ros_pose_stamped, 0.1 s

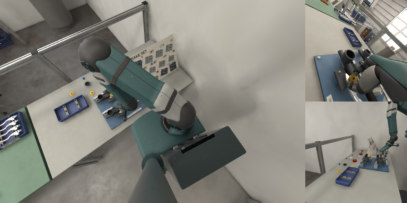R 337 239 96, 0 0 -100, 78 62 0, 10, tips 16 29 124, 15 64 125, 7 44 64. Base. Head -25 68. Camera -8 149 934, 34 -16 -93, -42 -91 0
pose: {position: {x: 0.3367, y: 0.2394, z: 0.0956}, orientation: {x: 0.435, y: 0.901, z: 0.001, w: 0.000}}
gripper: {position: 0.0103}
thumb: {thumb_x: 0.0156, thumb_y: 0.0290, thumb_z: 0.1241}
index: {index_x: 0.0152, index_y: 0.0640, index_z: 0.1250}
middle: {middle_x: 0.0070, middle_y: 0.0445, middle_z: 0.0636}
base: {forward: 0.0000, left: 0.0000, turn_left: 0.000}
head: {pan: -0.437, tilt: 1.188}

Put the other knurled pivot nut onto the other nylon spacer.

pose: {position: {x: 0.3365, y: 0.2392, z: 0.0943}, orientation: {x: 0.435, y: 0.901, z: 0.000, w: 0.000}}
gripper: {position: 0.0000}
thumb: {thumb_x: 0.0158, thumb_y: 0.0360, thumb_z: 0.1221}
index: {index_x: 0.0162, index_y: 0.0570, index_z: 0.1230}
middle: {middle_x: 0.0070, middle_y: 0.0445, middle_z: 0.0646}
